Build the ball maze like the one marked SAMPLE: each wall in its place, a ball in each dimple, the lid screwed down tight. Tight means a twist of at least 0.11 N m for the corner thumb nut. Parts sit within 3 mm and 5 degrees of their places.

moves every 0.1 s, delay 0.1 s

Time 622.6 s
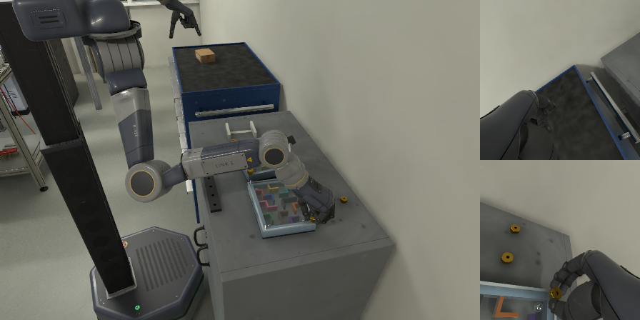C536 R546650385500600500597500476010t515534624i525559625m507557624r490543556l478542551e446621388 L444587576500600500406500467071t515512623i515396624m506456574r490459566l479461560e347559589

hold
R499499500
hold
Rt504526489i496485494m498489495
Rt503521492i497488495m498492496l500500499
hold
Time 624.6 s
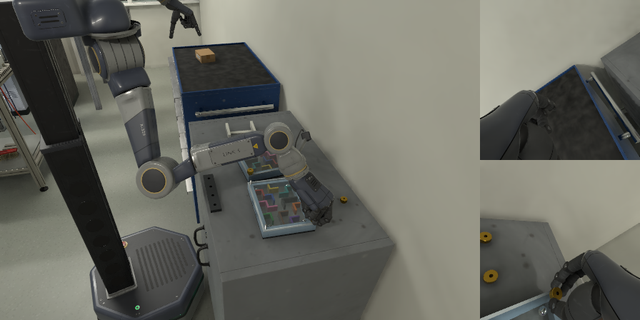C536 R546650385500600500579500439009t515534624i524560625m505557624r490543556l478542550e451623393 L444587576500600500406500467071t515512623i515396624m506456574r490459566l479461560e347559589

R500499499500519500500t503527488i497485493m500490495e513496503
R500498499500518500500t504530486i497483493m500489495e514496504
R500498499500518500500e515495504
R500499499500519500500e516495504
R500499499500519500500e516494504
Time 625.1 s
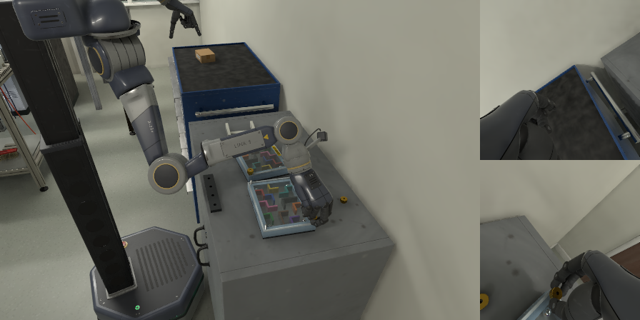C536 R546650385500600500553500415009t515534623i524559625m506557625r490543556l478542550e457621395 L444587576500600500406500467071t515512623i515396624m506456574r490459566l479461560e347559589

R500499499500519500500
R500499498500518500500
R500499498500518500500
R500499499499519500500
R500499499500519500500
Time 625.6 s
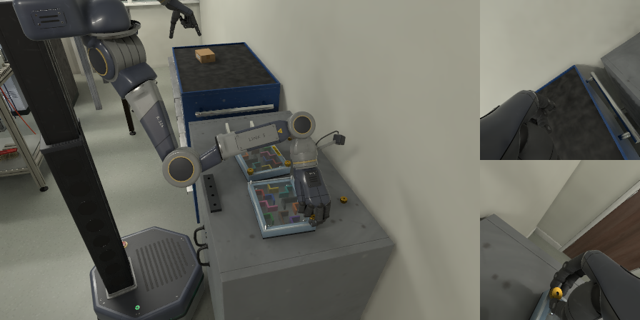C536 R546650386500600500521500402009t514534623i525559625m506557625r490543556l478542550e465618398 L444587576500600500406500467071t515512623i515396624m506456574r490459566l479461560e347559589

R500499498500518500500
R500499498500515500500
R500499498500510500500
R500499499500505500500
R500499499500502500500
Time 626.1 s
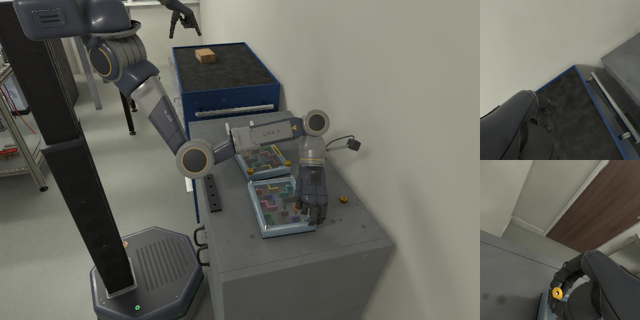C536 R546650386500600500492500400009t514534623i525559625m506557625r490543556l478542550e472615401 L444587576500600500406500467071t515512623i515396624m506456574r490459566l479461560e347559589

hold
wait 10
Rt506530486m500488494
hold
hold
hold
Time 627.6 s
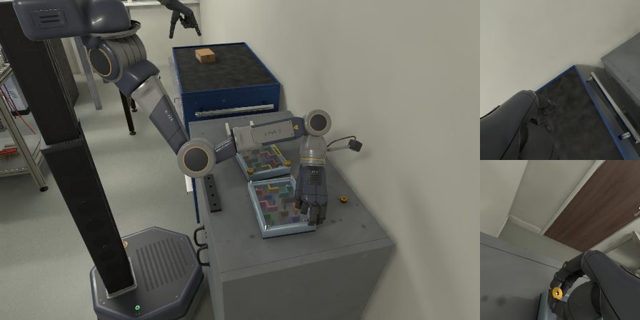C536 R546650386500600500490500400009t514534623i525559625m506557625r490543556l478542550e473614401 L444587576500600500406500467071t515512623i515396624m506456574r490459566l479461560e347559589

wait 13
Rt507530485i496482492
hold
hold
hold
hold
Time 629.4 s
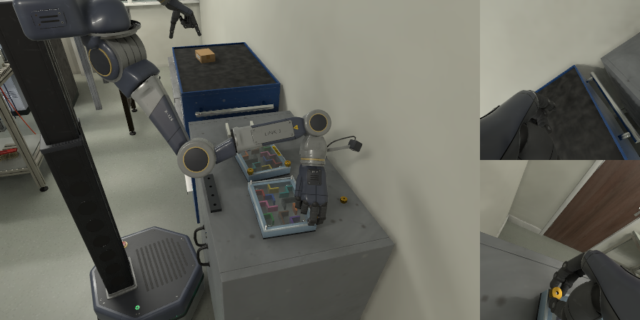C536 R546650386500600500490500400009t516534623i525559625m506557625r490543556l478542550e473614401 L444587576500600500406500467071t515512623i515396624m506456574r490459566l479461560e347559589

hold
hold
hold
hold
hold
hold
hold
hold
hold
hold
hold
hold
hold
hold
hold
hold
hold
hold
hold
hold
hold
hold
hold
hold
hold
hold
hold
Rt505530486i495481492
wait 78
Rt504527488i495483492m500490495
Rt502512496i497493497m500496498
Rt500499500i501500500m500501500
R499499499t500499500i501501500m500502500
Rt500498500i501503500m500503500
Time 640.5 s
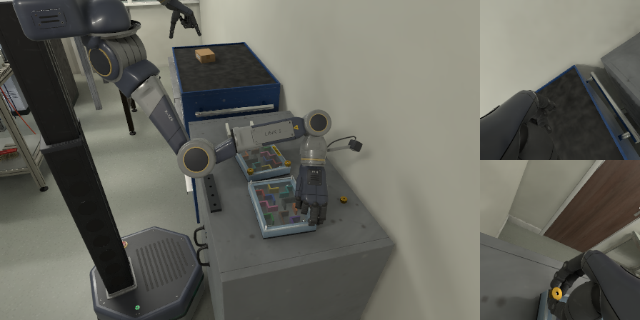C536 R547650385500600500490500400012t515532624i525560625m506558625r490543556l478542550e473614401 L444587576500600500406500467071t515512623i515396624m506456574r490459566l479461560e347559589

Rt500497500i500504500m500504500
Rt500492500i500508500m500510500r500499504l501498502
Ri499507500m500509500l501498505
Rt500496500m500506500r500498507l500499504
Ri499501500r500499504l500499506
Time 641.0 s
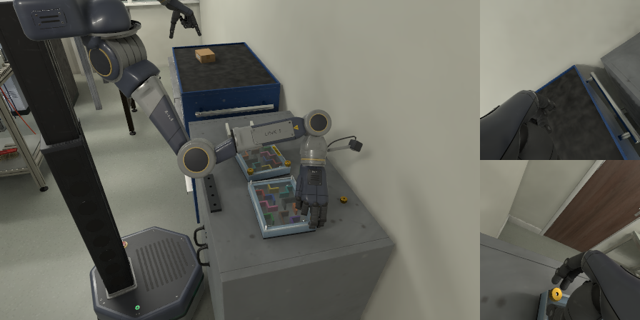C536 R547650385500600500491500400030t515524624i525569625m506569625r490542559l478539554e473614401 L444587576500600500406500467071t515512623i515396624m506456574r490459566l479461560e347559589

Ri499500500r500500504
Rr500500502l501500504
Rr500500502
Rr500500502
Rr500500502
Rr500499501
hold
